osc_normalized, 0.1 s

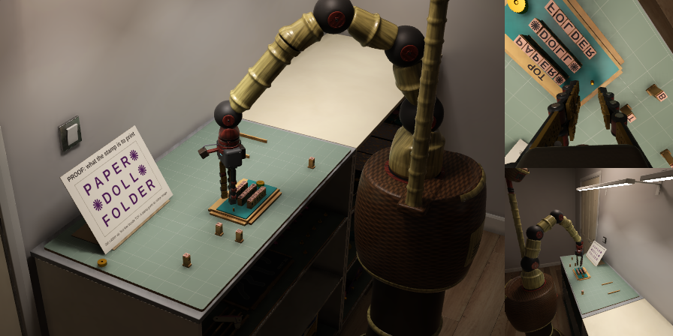R 512 311 998, 0 -1 -100, -77 64 0, 30. Base. Camera -477 1946 2228, 42 -75 -51, -87 -49 0

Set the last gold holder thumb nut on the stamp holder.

[-0.001, -0.007, 0.003, 0.000, 0.000, 0.000, 0.55, -0.001, 0.017, 0.000]
